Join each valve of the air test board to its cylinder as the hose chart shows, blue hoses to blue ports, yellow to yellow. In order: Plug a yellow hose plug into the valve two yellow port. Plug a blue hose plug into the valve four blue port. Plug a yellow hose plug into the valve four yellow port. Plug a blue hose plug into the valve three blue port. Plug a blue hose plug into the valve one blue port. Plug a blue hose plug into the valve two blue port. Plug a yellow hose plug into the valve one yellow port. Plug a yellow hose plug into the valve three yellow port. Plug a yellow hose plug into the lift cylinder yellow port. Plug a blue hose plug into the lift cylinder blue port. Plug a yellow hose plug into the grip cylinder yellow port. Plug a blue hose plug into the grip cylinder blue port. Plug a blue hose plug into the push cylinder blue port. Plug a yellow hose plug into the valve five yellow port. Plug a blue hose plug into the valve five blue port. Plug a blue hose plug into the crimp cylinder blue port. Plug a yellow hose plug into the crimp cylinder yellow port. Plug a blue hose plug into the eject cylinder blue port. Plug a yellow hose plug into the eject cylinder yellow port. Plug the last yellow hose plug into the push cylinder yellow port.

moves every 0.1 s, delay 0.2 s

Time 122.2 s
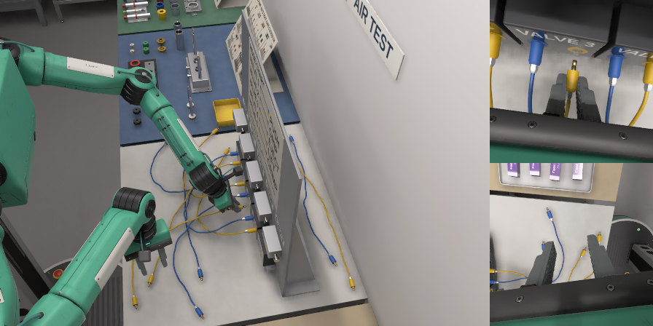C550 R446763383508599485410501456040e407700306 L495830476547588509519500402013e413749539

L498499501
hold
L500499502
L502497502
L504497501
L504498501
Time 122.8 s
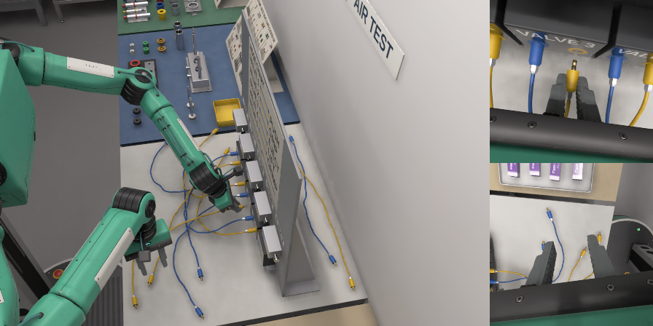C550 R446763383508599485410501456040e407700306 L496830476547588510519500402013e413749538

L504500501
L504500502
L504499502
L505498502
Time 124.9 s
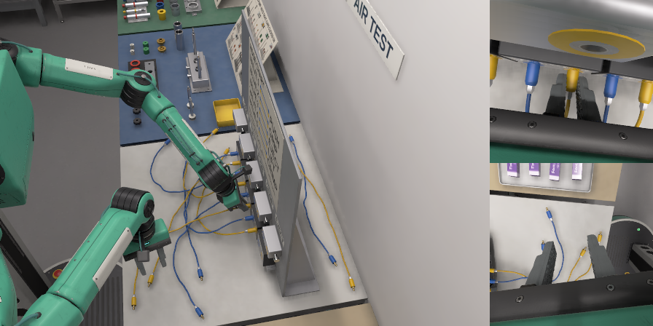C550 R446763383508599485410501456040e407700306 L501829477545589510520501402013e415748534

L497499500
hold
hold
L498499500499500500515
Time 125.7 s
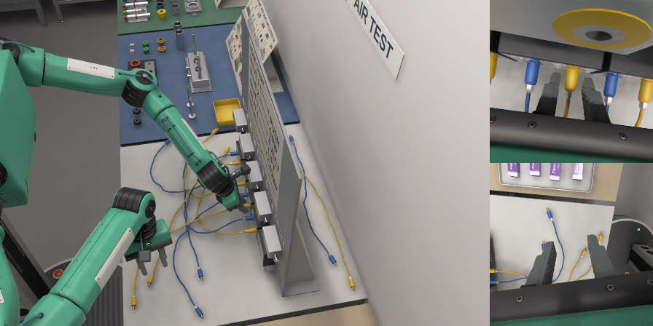C550 R446763383508599485410501456040e407700306 L501829477547588509520500402028e415748536

hold
hold
hold
L498498501
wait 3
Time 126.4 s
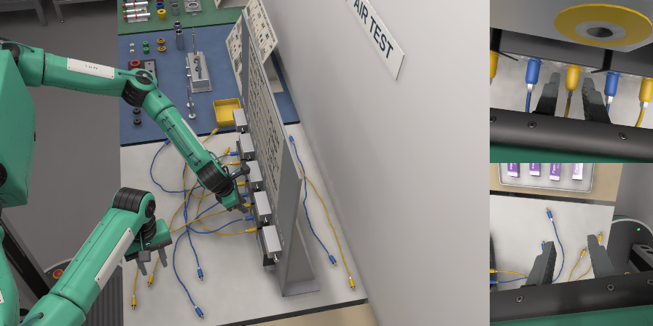C550 R446763383508599485410501456040e407700306 L501829477547588509520500402028e415748536

L495492501
L490484502
L484477506e500488518
L480474511500499500500
L475472520500495500500
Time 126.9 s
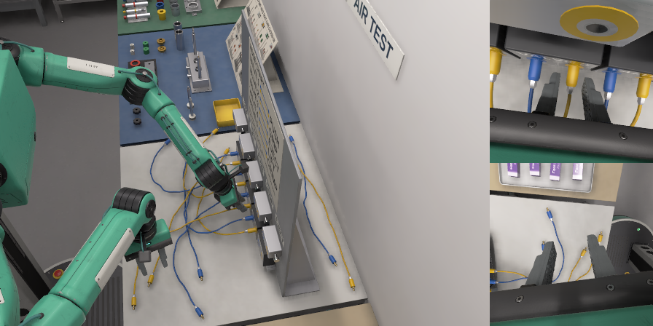C550 R446763383508599485410501456040e407700306 L499825478547588509520500402028e414746541

L472474528501490499500
L472478535501486499500e491492530
L474485538501483499500
L476491541501482498500
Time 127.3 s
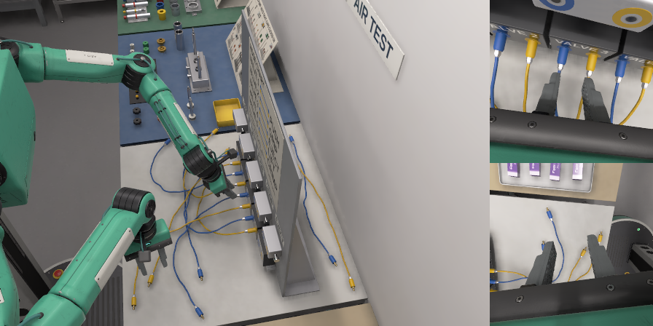C550 R446763383508599485410501456040e407700306 L488815486547587514529500404028e411741554

L479495542502482498500e487499523
L482498542502482499500
L485500542502482499500
L489504541501482498500e489503514
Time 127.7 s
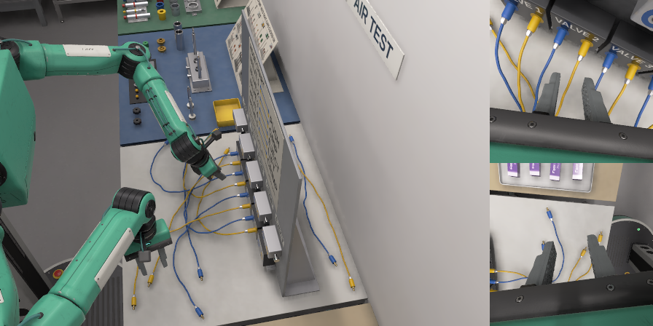C550 R446763383508599485410501456040e407700306 L479811503544586527552501414028e405741564

L494506541502482498504
L495509543502482498500
L496512544501483498497
L498515545501483498500e491505509
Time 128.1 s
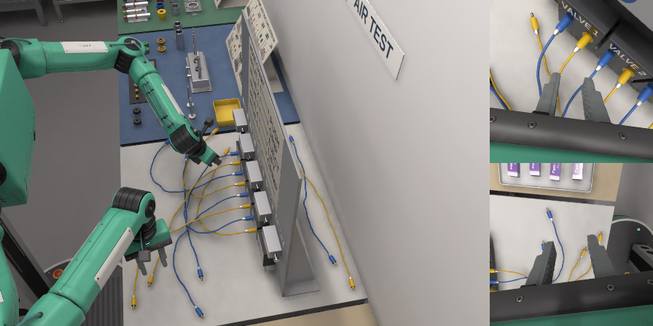C550 R446763383508599485410501456040e407700306 L475813520537584540572501431032e400742570

L502517545502484498500
L505518539501487499500
L508519533501491499500
L511519526501495499500
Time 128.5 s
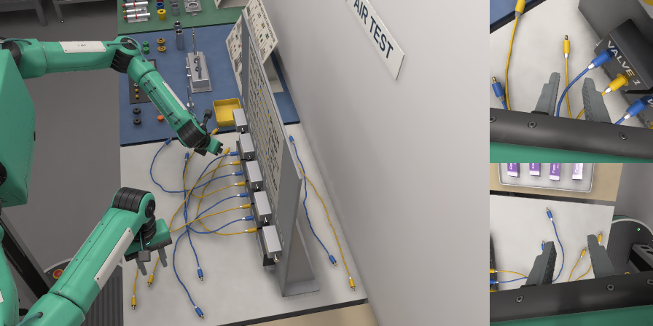C550 R446763384508599485410501456040e407700306 L475820538528582549586500450030e396745573

L511518519
L510514513
L507510508e504501493
L504505503
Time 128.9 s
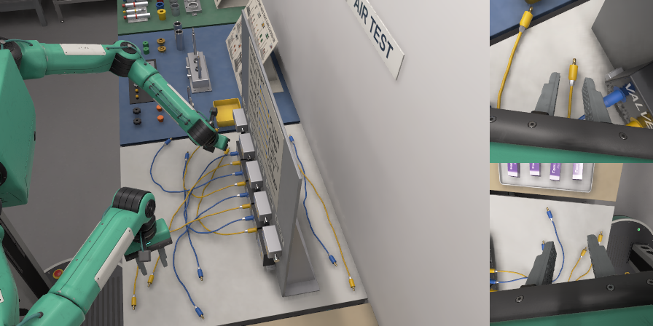C550 R446763384508599485410501456040e407700306 L480828548525582552590500456030e396748571

hold
hold
hold
L500505503499499500500
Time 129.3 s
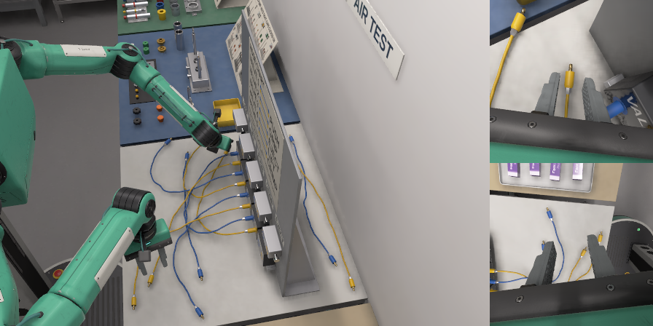C550 R446763383508599485410501456040e407700306 L481830549526582552589500455030e397748570

L500511505499499500503
L500516504500499500500
L499518503500499500495
L499517501
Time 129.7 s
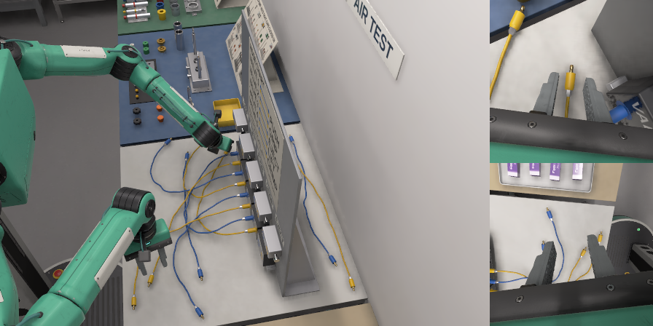C550 R446763384508599485410501456040e407700306 L482834551525582551590500457033e397750569

L499513501
L498510500
L498508500
L499504500
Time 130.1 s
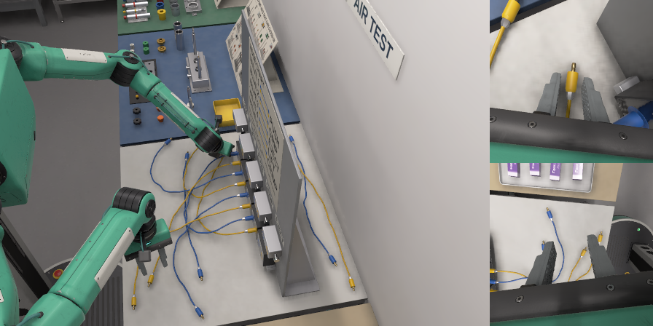C550 R446763383508599485410501456040e407700306 L482841551524582552590500457027e397753566

L500501501500500500503
hold
L499500501500500500473
hold
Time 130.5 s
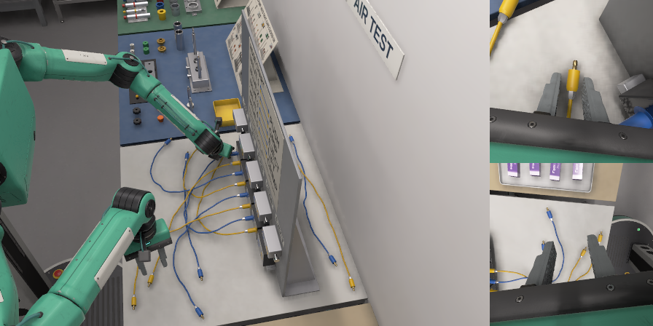C550 R446763383508599485410501456040e407700306 L482842551524582552590500457030e397754565

hold
hold
hold
hold
L495495501
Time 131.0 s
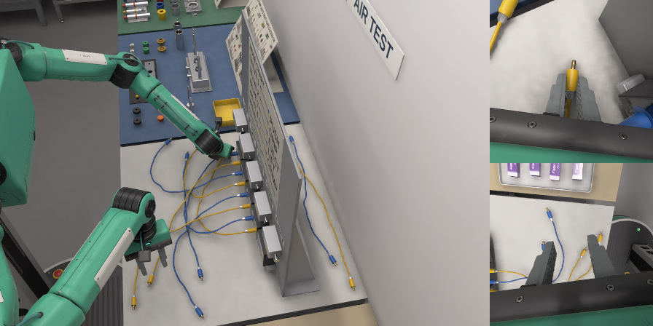C550 R446763383508599485410501456040e407700306 L482842551524582552590500457014e397754565

L491490500
L485485499e496492514
L480481497
L477479495500504500500
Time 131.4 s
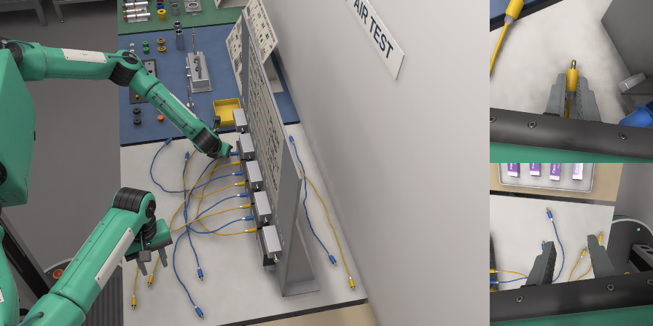C550 R446763384508599485410501456040e407700306 L479839550524582551590500457014e395752569

L476478493500507500500
L477477491500511500500
L479476489500513500500e489485520
L480478486500515500500
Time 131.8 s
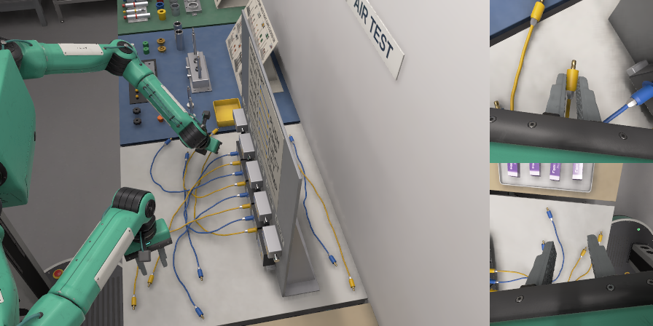C550 R446763384508599485410501456040e407700306 L470830547530582549586500448014e390748578

L481480484500517500500
L484481480500517500500
L487481477500517500500
L491481476500517501500e500488506
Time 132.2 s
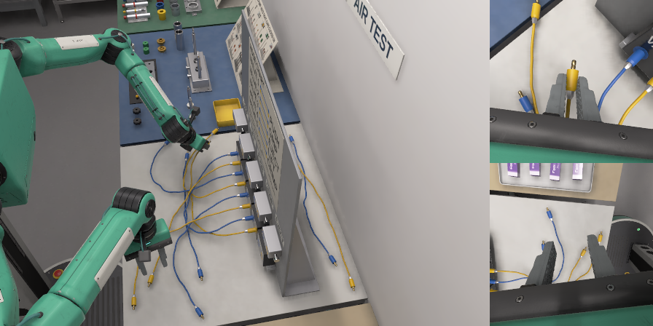C550 R446763384508599485410501456040e407700306 L462821540540582541571500430014e385742585

L494479476500518500500
L498478475500518500500
L501478474499517500500
L504478471499517500500e509487497
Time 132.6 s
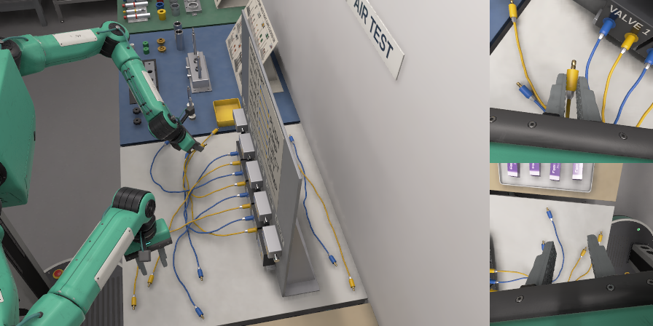C550 R446763384508599485410501456040e407700306 L460813530549582529551500414014e385738587

L506480470500517500500
L510482472500515500500
L513483474500513500500
L517482476499510500500
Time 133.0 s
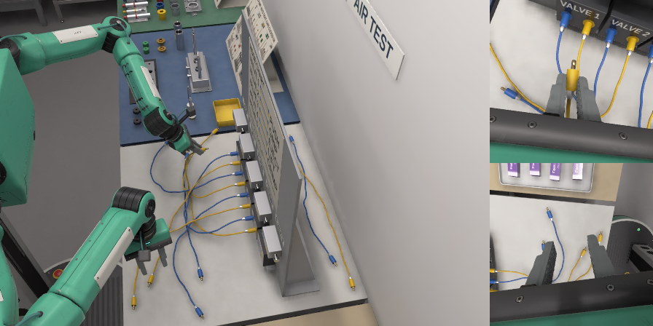C550 R446763384508599485410501456040e407700306 L463805518555582517530500405014e389733586

L521483480499506500500e518491486
L524487484
L525491488500501500500
L526495494
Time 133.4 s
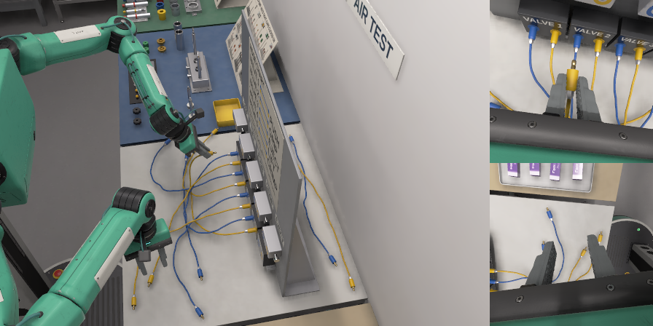C550 R446763384508599485410501456040e407700306 L472799509556582511520499402014e396730581

L526498499
L523499503e510497490
L520498504
L515498505
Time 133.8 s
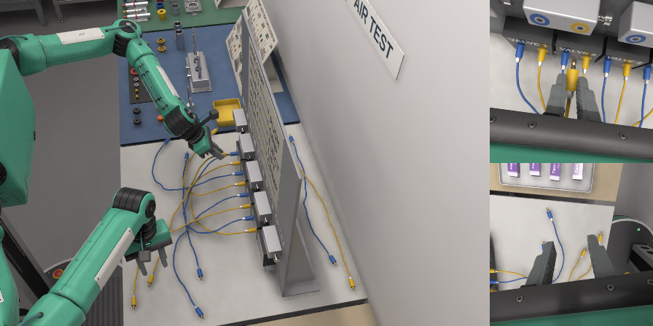C550 R446763383508599485410501456040e407700306 L484798508556582511520500402014e401729576

L510499503
L505499502
hold
hold
